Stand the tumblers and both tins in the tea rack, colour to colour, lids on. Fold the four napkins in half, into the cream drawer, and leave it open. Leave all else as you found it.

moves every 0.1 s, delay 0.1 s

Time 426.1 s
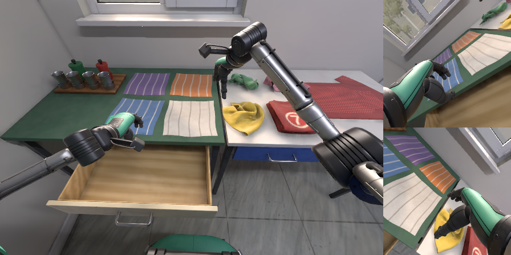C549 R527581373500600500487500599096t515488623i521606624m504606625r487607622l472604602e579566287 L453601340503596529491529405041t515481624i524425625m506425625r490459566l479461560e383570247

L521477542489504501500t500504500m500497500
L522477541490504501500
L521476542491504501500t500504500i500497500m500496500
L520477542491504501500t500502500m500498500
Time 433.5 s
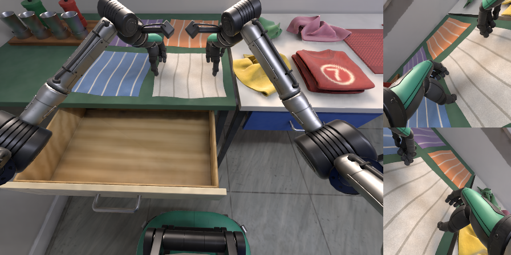C559 R518586368500600502485498599058t515510625i521583626m504583625r488583622l473585609e569570279 L471586368501600501478502402058t515490625i521416626m504416625r487417621l472414609e413564282

R500505500t500508499i500496500m500497500 L500506501t501480497i500509499m500505499
R501502500t500496500i500503500m500501500 Lt500499500i500501500m500501500
Ri500502500m500501500 Lt499508500i500498500m500499500
hold
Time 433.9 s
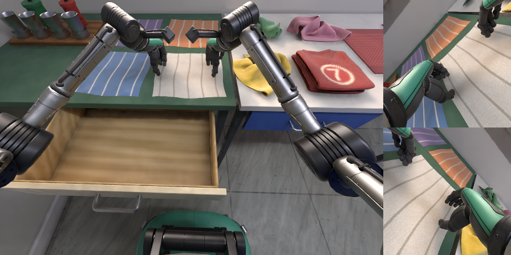C559 R518588368500600502485498599052t515515624i521581625m504581625r488583622l473585609e569572279 L471588369501600502478502402046t516481624i521420626m504419625r488417621l472415610e413565281

Lt500505500
R500501499 L500501499
R500504498 L500504498
R500506498 L500505498
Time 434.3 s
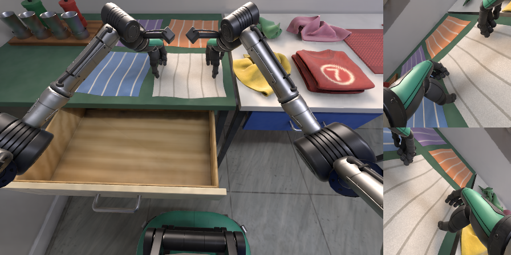C559 R518589368500600502485498599056t515512624i521582625m504582625r488583622l473585609e569572278 L471589369501600502478502402055t515488624i521418626m504418625r488417621l472415610e413565281

R500505499 L500505499
R500503500 L500504500
R500504500
L500505500t500501500
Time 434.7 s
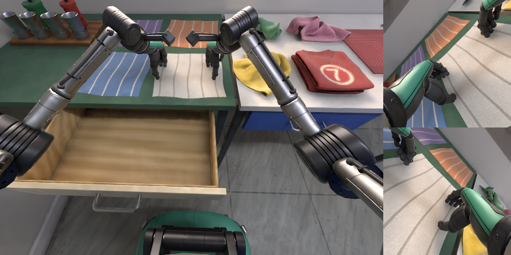C559 R518590368500600502485498599056t515512624i521582625m504582625r488583622l473585609e569572278 L471589369501600502478502402055t515488624i521418626m504418625r488417621l472415610e413565281

hold
R500505500t500499500 L500504500
hold
R500504500
Lt501502500
hold
hold
Rt500498501 Lt501502501
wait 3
Lt501503500
hold
R500504500499500500500 L500505500499500501500
R500504501498500500500 L500504500498500501500
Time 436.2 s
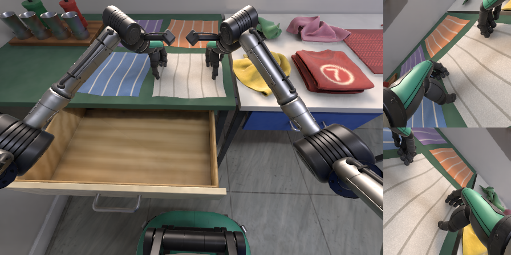C559 R518590368500600502485498599055t515512625i521582625m504582625r488583622l473585609e569572278 L471589369501600502478502402055t515488625i521418626m504418625r488417621l472415610e413565281

R500504501497500499500t500497500 L500504500497500501500
R500504501497500499500 L500504500496500501500
Lt500501500
Rt500501499 Lt500499500r500502500l500501500
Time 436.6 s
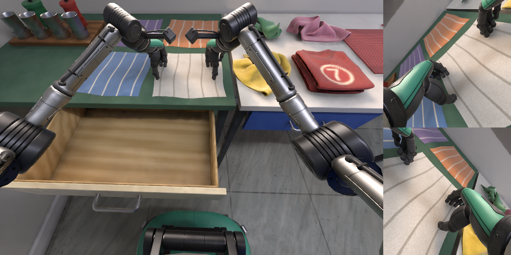C559 R518590368501600499485501599057t515510625i521582625m504582625r488583622l473585609e568571279 L471589369500600498478498402058t516490625i521417626m504417625r488417621l472415610e414564282

R500504500499500500500 Lt500494500i500503500m500501500r500506500l500505500
Rt500501500 Lt499498500i500501500m500500501r500499500l500499500
Ri501500500 Lr500498500
Lr500497500
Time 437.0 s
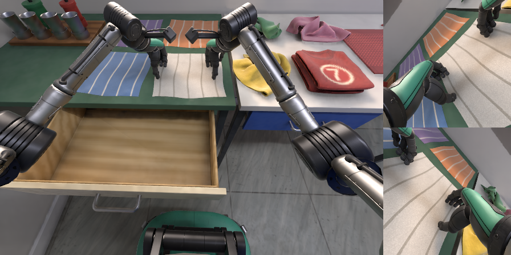C559 R518590368500600499485501599057t515511624i521582625m504582625r488583622l473585609e568571279 L471589369499600498478498402054t515487625i521418625m504418625r488419621l472416610e414564283

Rm500501501
R500504500
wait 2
R500505500 L500505500499500500500m499500501
R500505499500500500500 L499506499501500499500
R500505499501500500500
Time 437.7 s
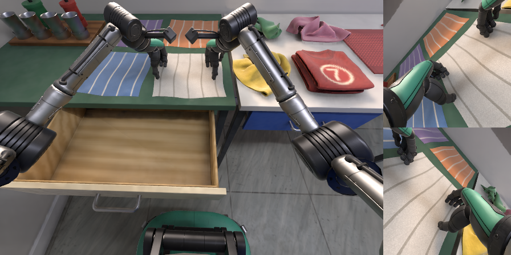C559 R518590368501600499485501599057t515511625i521582625m504582625r488583622l473585609e568571279 L471589369500600499478498402055t515488625i521418625m504418625r488417621l472415610e414564283

L499505500500500500500
hold
Ri499500500 L499506500t500501500i500499500
Rt501500500
Lm500499500
Lt501501500
hold
Lt501502500
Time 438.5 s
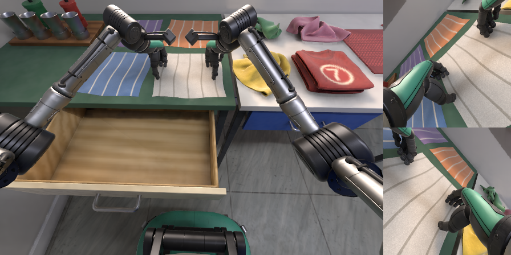C559 R518590368501600501484500599056t515511624i521582625m504583625r488583622l473585609e568572279 L471590369500600500478500402055t515488624i521417625m504417625r488417621l472415610e413565282

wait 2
Rt501504500i500498500m500499500r500495500l500496500 Lt500499500i500501500r500504500l500504500
R500506500t501513499i500493500m500496500r500494500l500494500 Lt501490499i500505500m500502500r500505500l500506500
Rt502522497i500489499m500494499r500495500 Lt501481497i500510499m500505499
R500505501t502524496i500489499m500492499r500497500l500497500 Lt502476496i500513499m500507499r500503500l500503500
Rt502524494i500489498m500489498r500495500l500496500 Lt502475494i500518498m500510499r500504500l500504500
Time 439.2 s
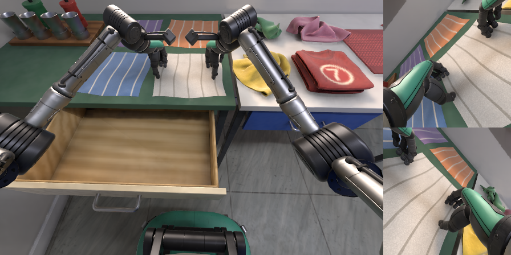C559 R518590368501600500484500599046t515518624i521575625m504582625r488578622l473579609e568572279 L471590369500600500478500402046t515480624i521419625m504418625r488422621l472420610e413565282

R501505500t500510498i500493499m500490499r500493500l500493500 Lt501488497i499516498m500508500r500506500l500505500
Rt500501501i500496500l500495500 Lt498518504i500503500m500501501r500501500l500501500
R500500500500500500500t499491503i500501501m500499501r500499500l500499500 L500500500500500500500
Rt499484504i500504501m500503502r500504500l500504500 Lm500497501
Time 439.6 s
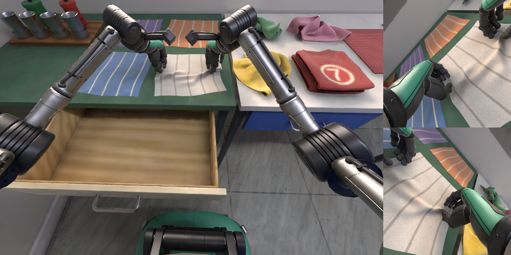C559 R518590368500600501484499599018t516537621i521570624m504571624r488571622l473572609e568572279 L471590369501600501478501402029t516470623i521426625m504427625r488426622l472424610e413565281

Rt499484503i500505501m500504501l500505500 L500500501
Rt499489502i500506501 Lt500505500
Rt499490501 Lt500505501
Rt500491501i500501500
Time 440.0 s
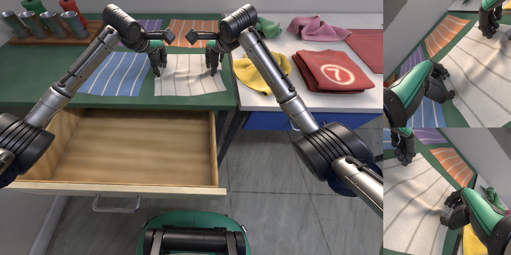C559 R518590368500600501484499599035t515525624i521574626m504574625r488575622l472577609e568572279 L471589369501600501478501402039t515479624i521425625m504426625r488425622l472423610e413565281

Rt500491500
Lt500503500
Rt500493500
hold
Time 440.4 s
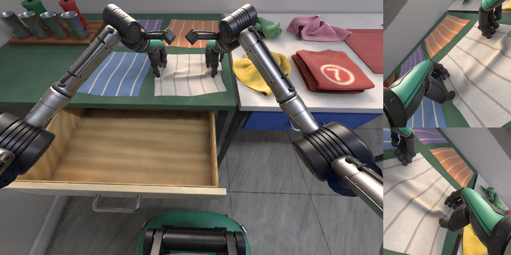C559 R518590368500600501484499599043t515518624i521575626m504575625r488575622l472577609e568572279 L471589369501600501478501402041t515482625i521425625m504425625r488425622l472423610e414565281

hold
Rt500504500i500497499m500499500r500495500l500495500 Lt501501500m500501500
Rt501516498i500492498m500496499l500494500 L500501500t500499500r500504500l500504500
R500503499t502529493i500486497m500493498r500496500 L500502500t501487498i500506499m500503499r500506500l500505500
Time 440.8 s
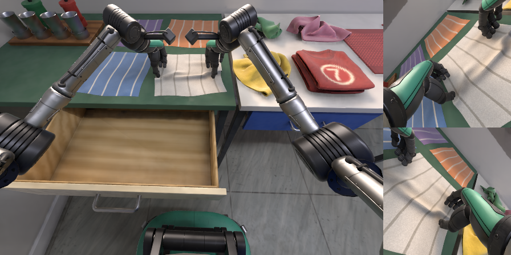C559 R518590368500600501484499599042t515517624i521573625m504574625r488572622l472574609e568572279 L471589369501600501478501402041t515482624i521425625m504426625r488425622l472423610e414565281

Rt503535489i500483496m500491498r500497500l500497500 L500503500t502476495i499512498m500506499
R500500500t499490503i500506502m500501502r500502500l500502500 L500500500t503471492i499515497m500508498r500503500l501503500
Rl500503500 Lt502478493i500512497m500509498r500504500l501504500
Rt498477506m500505502 Lt501488496i500509498m500509498r500506500l500506500
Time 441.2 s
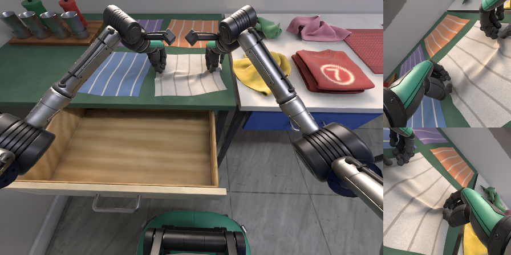C559 R518590368500600501484499599017t516535622i521565624m504568624r488571622l472572609e568572278 L471590369501600501478501402006t517457619i520439623m504432624r488431622l472429610e414565281

Ri500505501m500505501 Li500506499m500507500r500506500l500506500
Rt500492501i500501500 Lt500495499i500507499m500505500r500505500l500506500
Lt498521507i500492503m500495503r500499500l500499500
Rt500493501 Lt498526506i500485502m500488502r500490500l500491500
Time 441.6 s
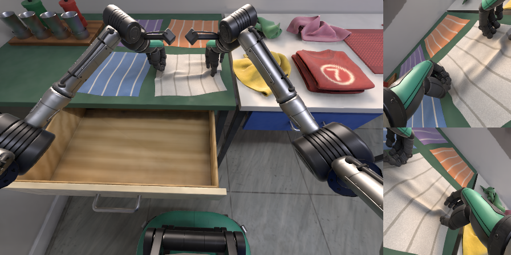C559 R518590368500600501484499599033t515525624i521572625m504573626r488572622l472574609e568572279 L471589369501600501478501402000t517453618i521443623m504441623r488438622l472437610e414565281

Rt500492500 Lt499523505l501491500
Lm500493500l500493499
Rm501500500
Lt500503500m500499500
